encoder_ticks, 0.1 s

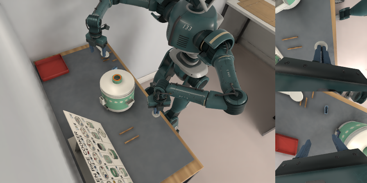R joints 94 44 -91 92 93 -92 15, 503 -219 227, 1 0 -100, -54 84 0, 71. L joints 94 59 -109 119 85 -76 126, 388 246 129, 0 0 -100, -92 40 0, 5. Torso joints 450. Base. Camera 806 659 1046, -35 -50 -79, -86 52 5
3123,2546,1015,3094,3106,1003,2224,71,3123,2725,811,3401,3011,1183,3481,5,450,0,0,2048

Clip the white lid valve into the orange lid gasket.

3123,2546,1016,3094,3105,1003,2224,71,3156,2622,863,3360,3078,1133,3411,0,450,0,0,2048
